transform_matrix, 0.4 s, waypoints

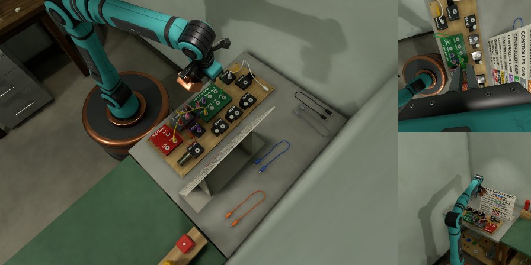R 589 320 294, -4 21 -98, 98 20 0, 11. Camera 1059 23 1019, -39 18 -90, 55 84 -7
matrix: -0.196 0.980 -0.044 0.589 0.957 0.201 0.208 0.320 0.213 -0.002 -0.977 0.294; gripper: 0.011

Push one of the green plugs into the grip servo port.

matrix: -0.182 0.977 -0.111 0.657 0.833 0.213 0.510 0.299 0.522 0.000 -0.853 0.152; gripper: 0.000
